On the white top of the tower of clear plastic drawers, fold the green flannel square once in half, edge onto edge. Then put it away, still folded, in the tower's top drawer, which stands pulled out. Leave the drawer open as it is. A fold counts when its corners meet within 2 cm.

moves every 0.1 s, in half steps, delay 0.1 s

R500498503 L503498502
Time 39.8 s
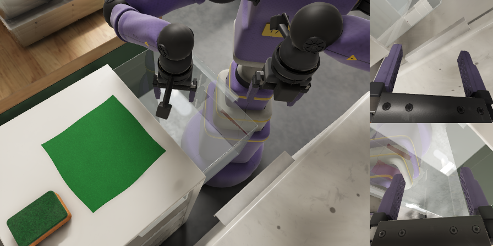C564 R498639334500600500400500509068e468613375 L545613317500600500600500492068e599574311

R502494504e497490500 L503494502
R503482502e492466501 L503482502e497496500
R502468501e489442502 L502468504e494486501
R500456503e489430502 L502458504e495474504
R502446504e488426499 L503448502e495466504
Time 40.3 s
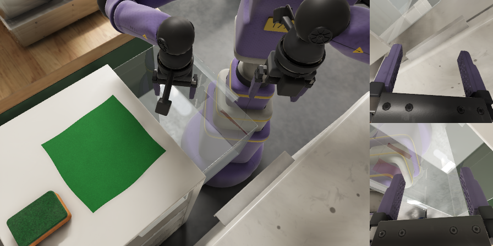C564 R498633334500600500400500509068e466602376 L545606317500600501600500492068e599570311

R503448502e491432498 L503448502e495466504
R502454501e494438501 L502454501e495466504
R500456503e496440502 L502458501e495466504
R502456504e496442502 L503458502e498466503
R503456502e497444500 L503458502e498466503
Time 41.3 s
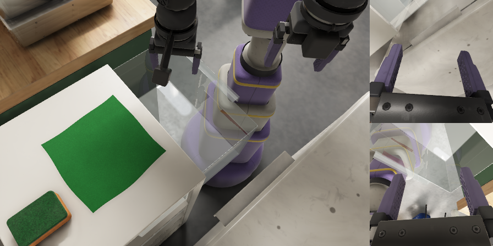C564 R498612334500600500400500509068e463570377 L545585317500600501600500492068e598553313

hold
hold
hold
R484506491500488500500
R467516475500476500500
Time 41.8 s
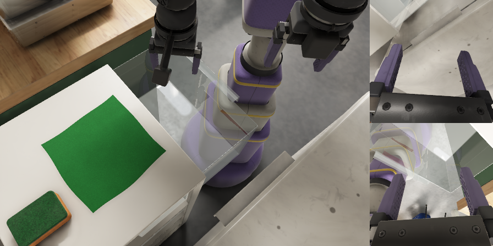C564 R497612333500600500400500505068e463569377 L545585317500600501600500492068e598554313

R452522464499468502500
R443528456499460502500
R438530453499456502500
R438530453499456502500
R440530454499456502500
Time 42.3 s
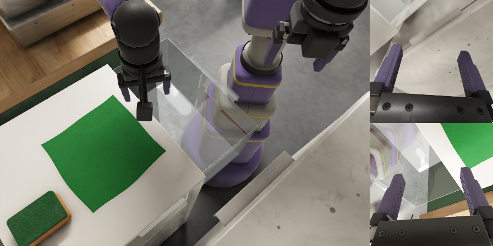C564 R481620320500600500405501468068e465576374 L544585317500600500600500492068e598554313

R439530451499454502500
R439530451499456502500
R440530454498458503500
R452524464498464503500
R467514475499474502500
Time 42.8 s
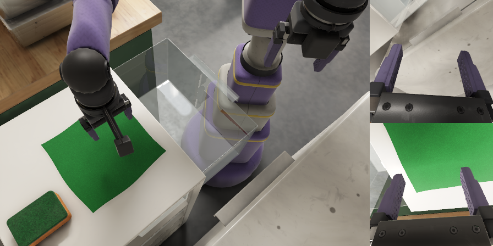C564 R464629307501600501425501434068e469582363 L544585317500600500600500492068e598554313

R484506488499486502500
hold
hold
hold
hold
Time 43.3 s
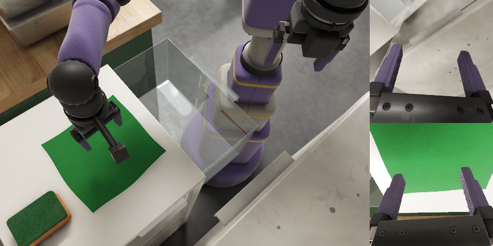C564 R462630305500600500429500429068e470583361 L545585317500600501600500492068e598554313

hold
R505496504
hold
hold
hold
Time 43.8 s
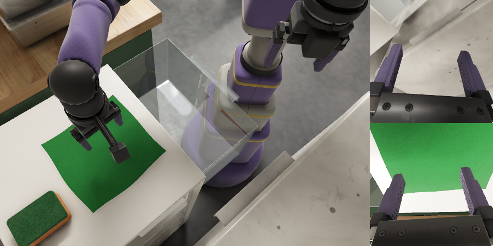C564 R462630305500600500429500429068e470583361 L545585317500600501600500492068e598554313

R495530496499504502500
R488562489499506502500
R492558491
R500542497
R502528501
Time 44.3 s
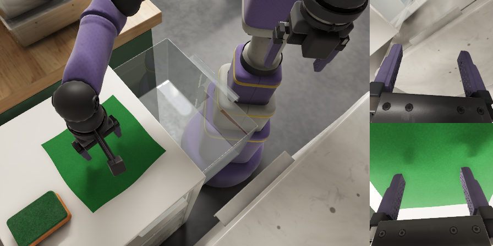C564 R460642303500600500427500431068e474587357 L544585317500600501600500492068e598554313

R502516504
R502506504
hold
hold
hold
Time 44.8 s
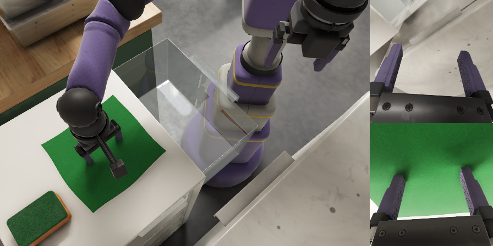C564 R460645303499600500427500431068e475588357 L545585317500600501600500492068e598554313

R503500502
R503502502
hold
hold
R503502502498500499490
